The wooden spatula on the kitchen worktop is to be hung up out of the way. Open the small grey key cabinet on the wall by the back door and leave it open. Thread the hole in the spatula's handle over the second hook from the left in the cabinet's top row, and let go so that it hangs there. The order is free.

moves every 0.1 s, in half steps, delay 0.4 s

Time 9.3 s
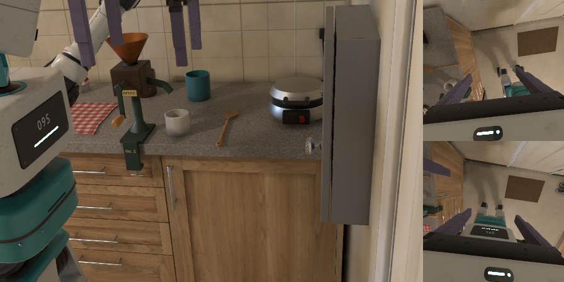C524 R443558483499600498481498402128e401526431 L479576537499600499480499402128e438544588

hold
E510501
E535502
E568505
E598507
E616508
E617508
E599507
E567504
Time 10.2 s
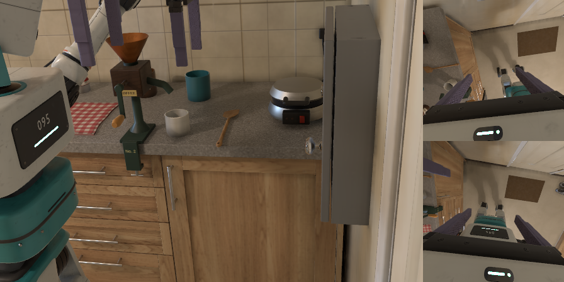C524 R443558483499600498481498402128e401526431 L479576537498600499480499402128e438544588

hold
hold
hold
hold
hold
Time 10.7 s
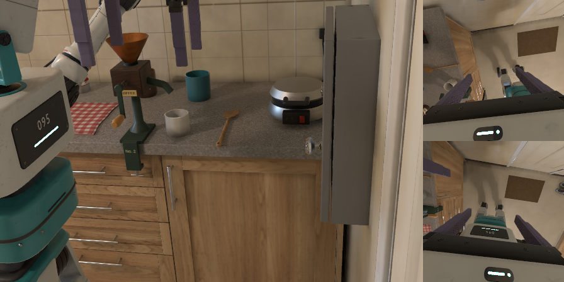C524 R443558483499600498481498402128e401526431 L479576537498600499480499402128e438544588

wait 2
L499500498
L499504494497498502500
L497510486494496506500
L494514481489494509500
L490518471485490513500
L487522464480488518500
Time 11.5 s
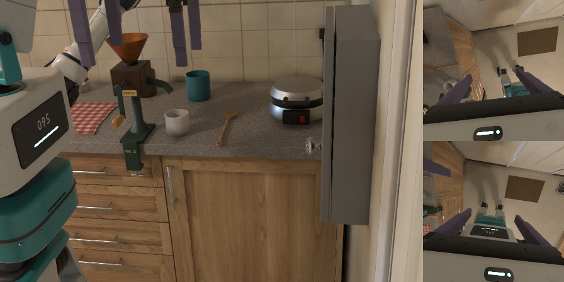C524 R443558483499600498481498402128e401526431 L479577537498600499480498402128e438544588

L483522454478484522500e509516508
L479522447474480526500e510518510
L474518441470476533500e514524513
L473512437470472540500e517528513
L473502432468468546500e517532513
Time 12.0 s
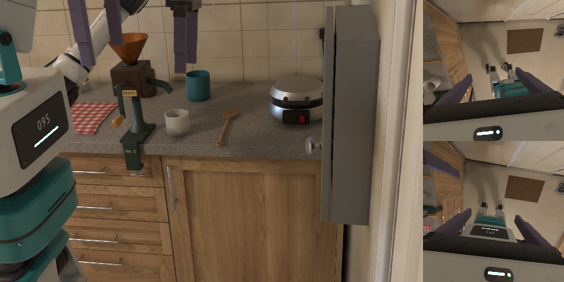C524 R443558483499600498481498402128e401526431 L475582528485597482492481402128e441548589

L474492430468464553500e516536516
L478480429468460562500e517538518
L485466433471458571500e515540519
L491452439474458579500e513540518
L499440445477460584500e510538517
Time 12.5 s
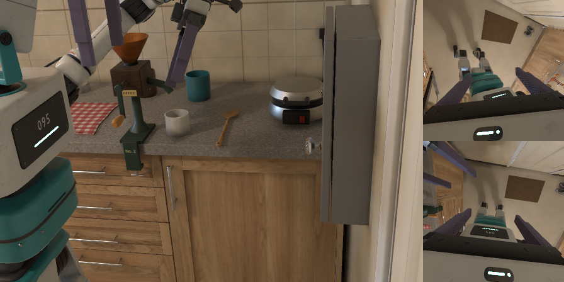C524 R443558483499600498481498402128e401526431 L468584512463580453526460412128e444553592

L503428452481466589500e510534513
L502420460486476593500e509528508
L504414466488484596500e509522504
L510410474490492600500e508518502
L521412481492498603500e507516501
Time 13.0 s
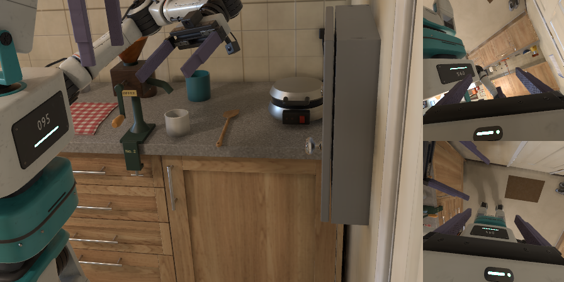C524 R443558483499600498481498402128e401526431 L466571494447530420579483441128e448563596

L536418487493504605500e508514498
L551428492494508607500e508514498
L566440495495514609500e508516498
L580456499494518611500e508516498
L590474500492520612500e506512499
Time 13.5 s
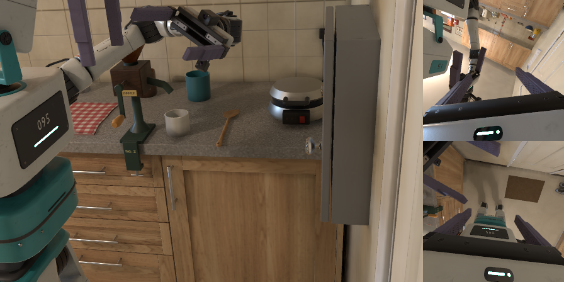C524 R443558483499600498481498402128e401526431 L470547486454474415566554448128e450569597

L595494501491522611500e505514502
L598514502488526608500e505516502
L598532502487526606500e506516499
L596550499486526605500e504514500
L589566498482526602500e504512500
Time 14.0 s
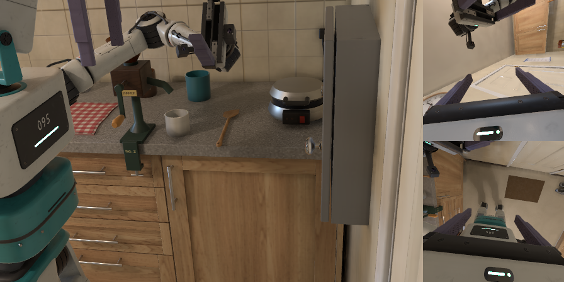C524 R443558483499600498481498402128e401526431 L492535485490438422479578441128e453572596

L579580497480526599500e504512500
L566590495478524595500e504512500
L554594495478522591500e503510501
L544598493478520586500e503510498
L532598491477516582500e503510498
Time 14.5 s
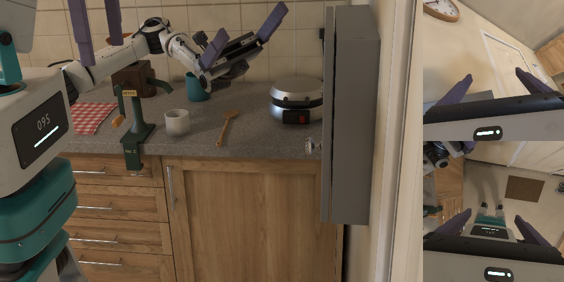C524 R443558483499600498481498402128e401526431 L520552485538442428412502452128e455577596

L522596490477514577500e503508498
L513592490478512570500e503508498
L504586491481510564500e502506499
L498578492482508558500e500502500
L493568492483506551500e502506499
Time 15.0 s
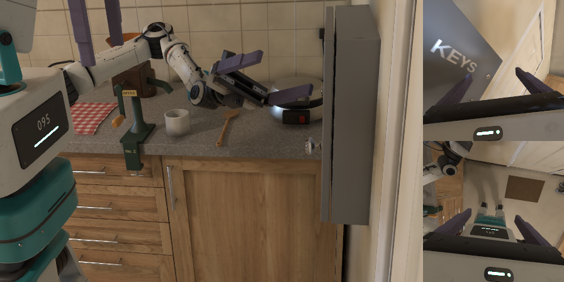C524 R443558483499600498481498402128e401526431 L529577482561466429431432474128e456580596

L491560492485506543500e502506499
L492550493488504536500
L493540495492504530500
L494528497494502522500
L495518498496500514500
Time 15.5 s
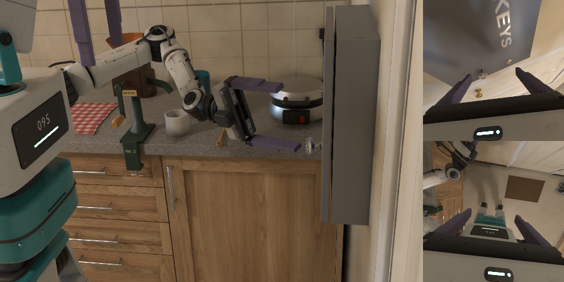C524 R443558483499600498481498402128e401527431 L528600479568490427481402495128e456582595

L497508499498500505500
L500502500
hold
hold
L502500496501506502460
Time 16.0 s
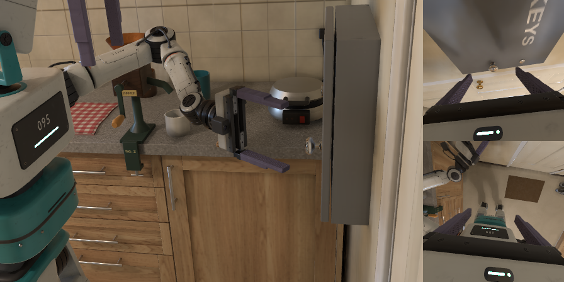C524 R443558483499600498481498402128e401527431 L527607478568499427499400501128e456583595

L506500494504512502460
L508502493508518507460
L509504492512520509500
L509502492516522512460
L510504490518522511476
L510504490518520511500
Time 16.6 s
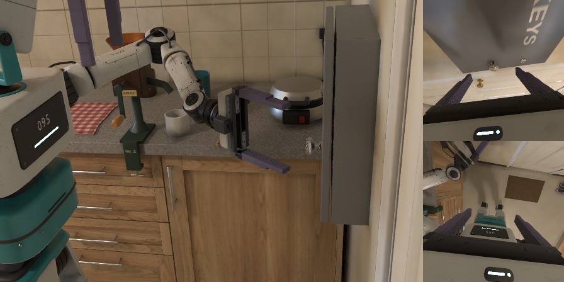C524 R443558483499600498481498402128e401527431 L527607478564500424500400500128e456583596

L509506492520520512500e510500485
L506504494517516509500
L506508499513510507500
L503502498506506503500
hold
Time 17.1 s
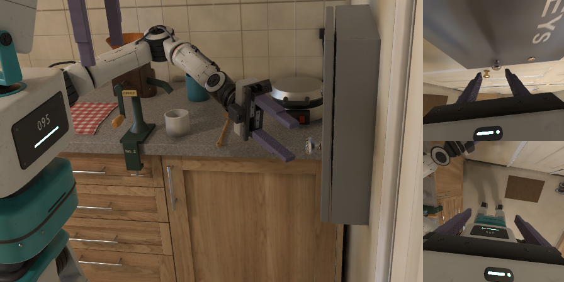C524 R443558483499600498481498402128e401526431 L530608475545520413509402483068e457582594

hold
hold
Le501508502
Le502522503
Le501532506
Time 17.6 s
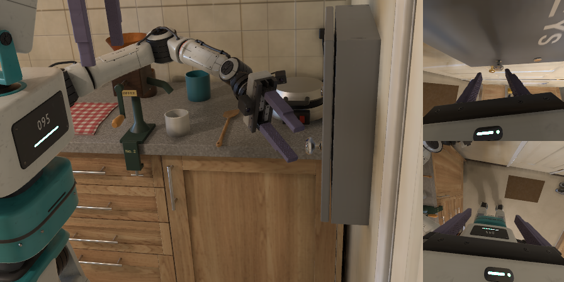C524 R443558483499600498481498402128e401526431 L531609475538529412512404474068e458582592

Le504536502
L499500498e504544502
Le504548500
Re501500502 Le503548498
Le503552494
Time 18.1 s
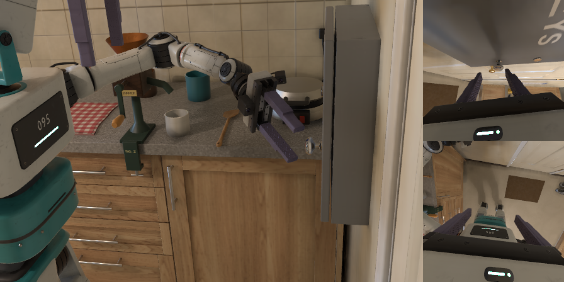C524 R443558483499600498481498402128e401527431 L531609475538529412512404474068e459588593

Le502552492
Le502556487
Le502558483
Le500560479
Le500558475
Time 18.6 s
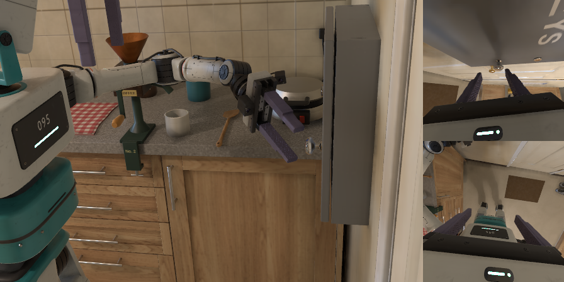C524 R443558483499600498481498402128e401527431 L531609475538529412512404474068e460599592

L500500500e500558468
Le496560465
Le497558458
Le496556452
Le494556444
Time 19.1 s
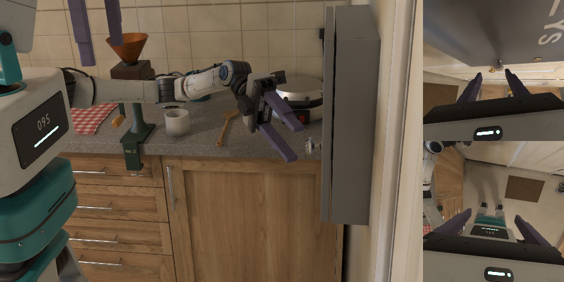C524 R443558483499600498481498402128e401526431 L531609475538529412512404474068e460615587

Le493550439
Le492546433
Le492536438
hold
hold
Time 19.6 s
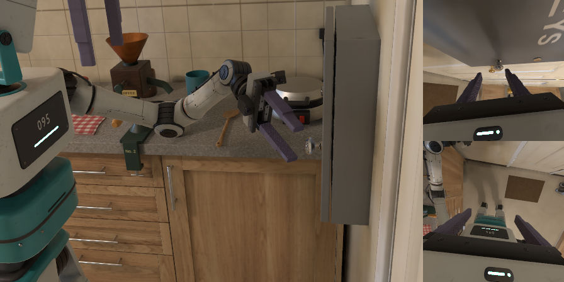C524 R443558483499600498481498402128e401526431 L531609475538528412512404474068e459630575

hold
hold
hold
E491500
E467500
E436500
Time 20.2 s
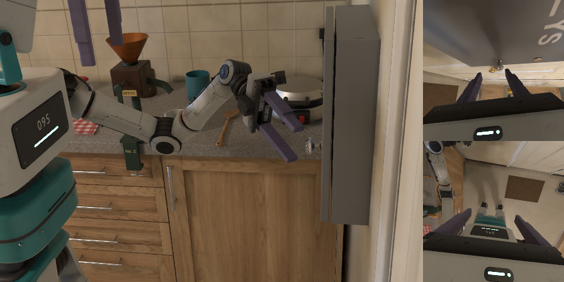C524 R443558483499600498481498402128e401526431 L531609475538528412512404474068e457638564

E410500
E402500
E415500
E445500
hold
hold
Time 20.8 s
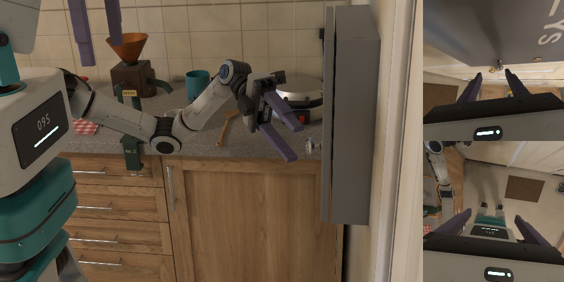C524 R443558483499600498481498402128e401526431 L531609475538528412512404474068e457637564

hold
hold
hold
hold
L503500499498496499500
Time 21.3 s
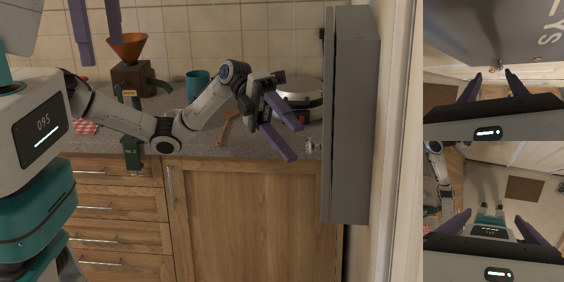C524 R443558483499600498481498402128e401526431 L531609475538528412512404474068e457637564

L504498498498492496500
L505496496494486494500
L509494493491482492500
L511494490489478491500
L512494488489474491500
L513494487489474491500
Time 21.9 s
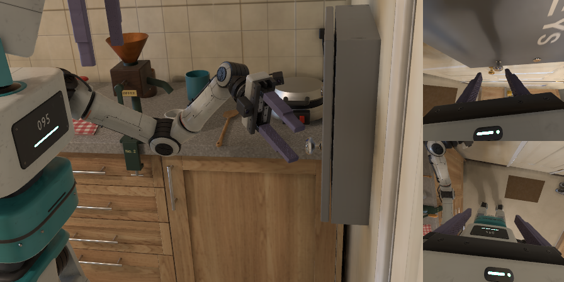C524 R443558483499600498481498402128e401526431 L531609475543526413511404476068e457639564

L514494488487474490500
L515496486487474490500
L516498484487474490500
L516498484489476491500
L515500486491478492500
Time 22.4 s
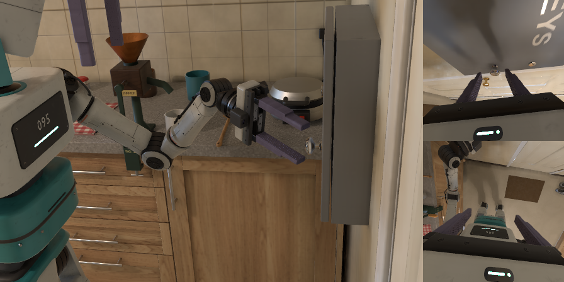C524 R443558483499600498481498402128e401526431 L535607471562514423507401488068e451646559

L513502489494484494500
L508502491496488495500
L503500495
L501500498
hold
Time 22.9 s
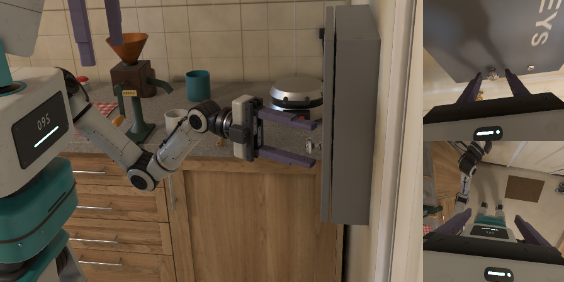C524 R443558483499600498481498402128e401526431 L539607467578501438500400499068e444654545

hold
L500500500500500500492
hold
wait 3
L500500500500500500492
hold
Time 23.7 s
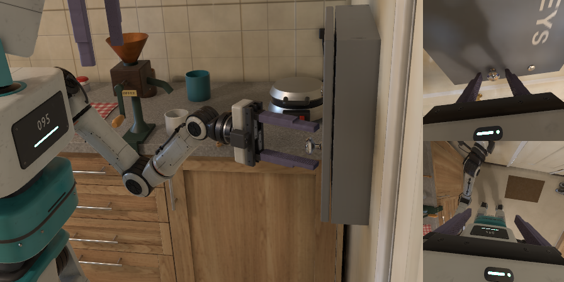C524 R443558483499600498481498402128e401526431 L540607466581499441499400501068e441655541

L500500500500500500492
hold
L500500500500500500492
hold
L500500500500500500492
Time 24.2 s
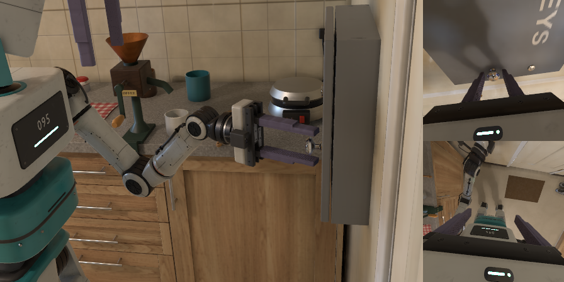C524 R443558483499600498481498402128e401526431 L540607466581499441499400501044e441655541

hold
hold
hold
L500500500500500500492
hold
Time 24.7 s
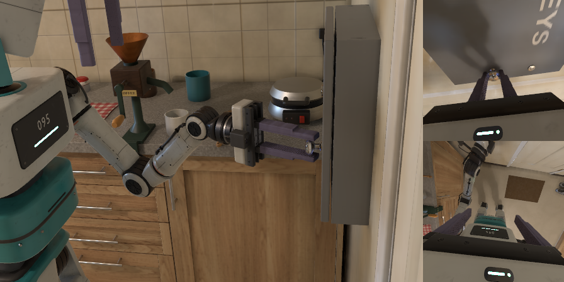C524 R443558483499600498481498402128e401526431 L540607466581499441499400501033e441655541

hold
L497498501
L495498501
L492498502500502500500
L488498505
L483498506
L479498508500500500500
L473498510500502500500
L471498513500502500500
L469498514500502500500
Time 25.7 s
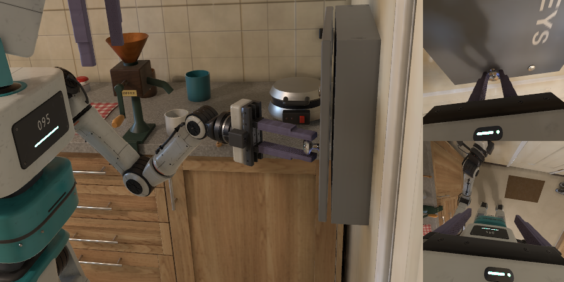C524 R443558483499600498481498402128e401526431 L539607466580499439499400501034e441656542

L467498517500502500500
L466498519500504500500
L466498522500504500500
L464498525500504500500
L462498529500502500500
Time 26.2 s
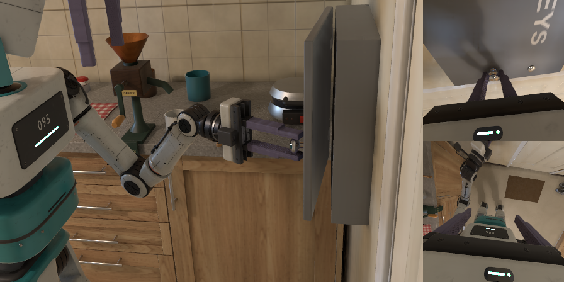C524 R443558483499600498481498402128e401526431 L531607469578499437499400501033e438659547

L464498530500502500500
L467500532500504500500
L469500533500504500500
L470500536500502500500
L473500535500502500500e486504540
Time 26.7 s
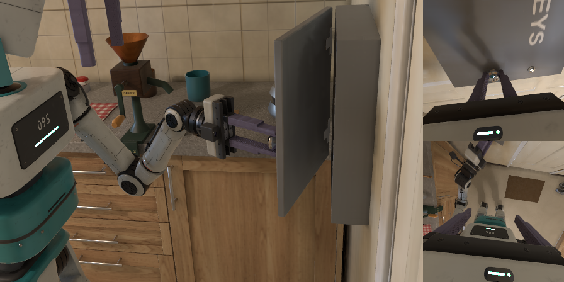C524 R443558483499600499481498402128e401526431 L521607475574499433499400501033e433662555

L476500532500502500500
L483500529500500500500
L488500525500500500500
L493500519
L498498515500498500500
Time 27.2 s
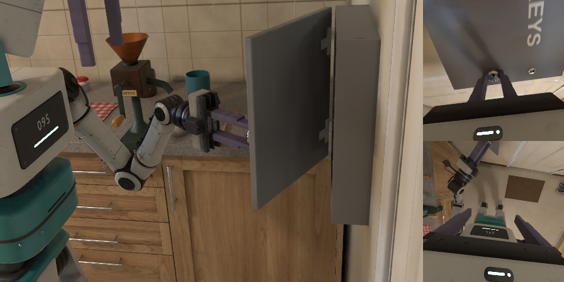C524 R443558483499600499481498402128e401526431 L512607482570499429499400501034e430663564

L501498510
hold
hold
hold
Le492508474
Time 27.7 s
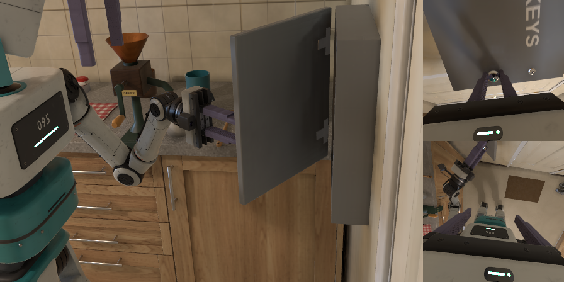C524 R443558483499600499481498402128e401526431 L508607487568499427499400501034e428663571

Le485516450
Le484518437
Le484516433
Le486512441
hold
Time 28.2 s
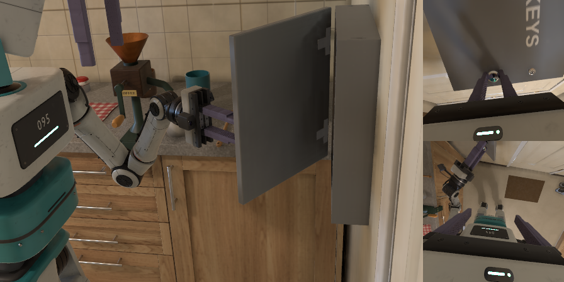C524 R443558483499600498481498402128e401526431 L508607488568499427499400501033e427664569

hold
L506498506500498500524
hold
hold
L504502500500498500500
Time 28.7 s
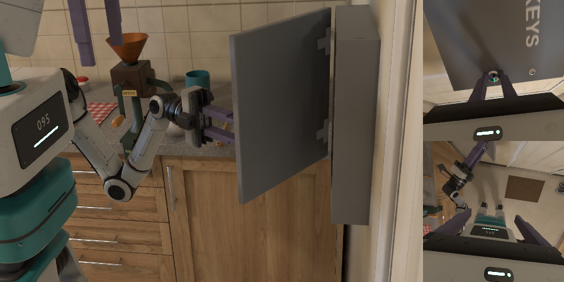C524 R443558482499600498481498402128e401526431 L508607487568499427499400501033e424667556

L501502498
hold
hold
R501500498500500500460 L499500502
R509504493503500499460 L485500510
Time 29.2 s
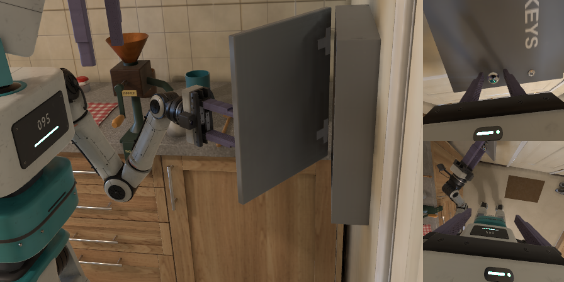C524 R443558483499600498481498402128e401526431 L509607488569499428499400501057e424667556

R518508485507500500460 L472500520
R529512478511502497460 L475500534500498504500
R540516472515502495460 L486502543499492509500
R546518469519502495460 L499510553497482512500
R550522467522500494460 L511518560498474515500
R553522469522500494460 L520524565499470518500
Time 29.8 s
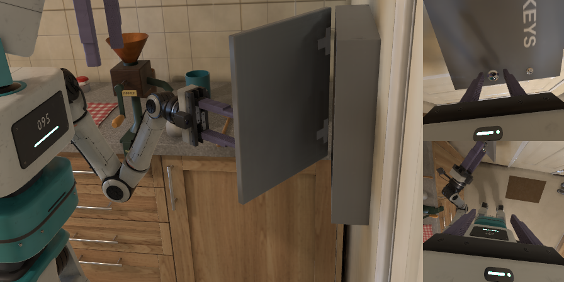C524 R445559481500600502481502402088e402527426 L504607491569499428499400501057e421668558

R554522471522502494465e509524449 L521530568498470520500
R552522475520502493500 L520536569498470520500
R548520477520502493500 L518540571498470520500
R547520479522502494500 L519542574499470518500
R549520480522502494500 L521544575499470518500
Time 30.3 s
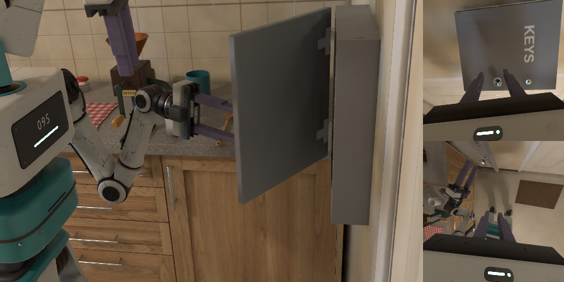C524 R457564473504598519480519404014e406532413 L506610505580507441511401503057e418669557

R547520483520502493500 L520546577499468518500
R546520485520502493500 L518548576498468520500
R545520487522502494500e509528468 L516550575498470520500
R546520490522502494500 L517548573499470518500
R545518491522502494500 L516546572499470518500
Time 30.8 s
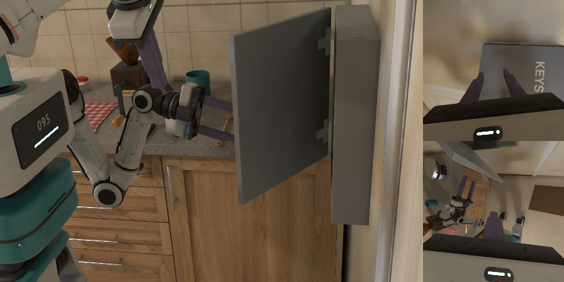C524 R471570467510592538480539410000e409540400 L511621525591521465526404511057e415671555

R543516493522502494500 L513542568498470520500
R542516492522502494500 L512538567500472521500e529492498
R541518494522502494500 L507534567503474523500e535488507
R540516496522502494500 L499532569504476525500e541484513
R537516496522502494500 L491530567504480528500e544482516
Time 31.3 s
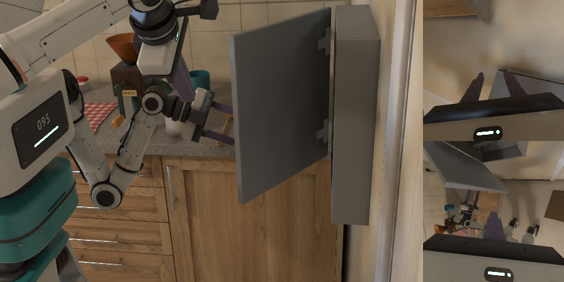C524 R483576464515582556481558420000e412549392 L516634545592537491538410522057e414671552

R535516495522502494500 L481530568505482531500e541480522
R534516497519500495500 L474530568505482531500e534480525
R534518501516500496500 L467528569505482531500
R535518507516502496500 L459528569507482532500
R535518516514502496500 L457524570506482529500e529486475
